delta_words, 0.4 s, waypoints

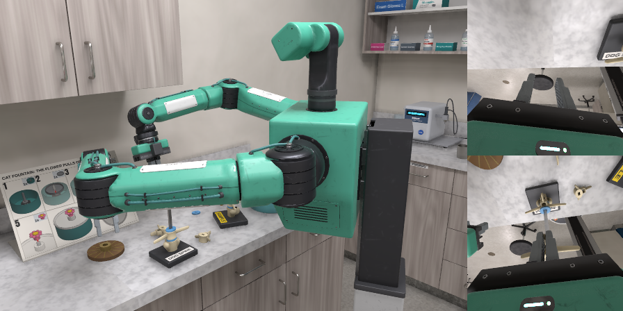R -249 423 1193, 22 95 -22, 71 0 70, 4. L -377 524 1046, 20 89 -41, 90 0 43, 38. Base. Camera 679, -1 28 96, 100 3 0

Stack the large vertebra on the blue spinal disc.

R right 1 down 7 close 4 L right 0 tipaway 0 B500500500
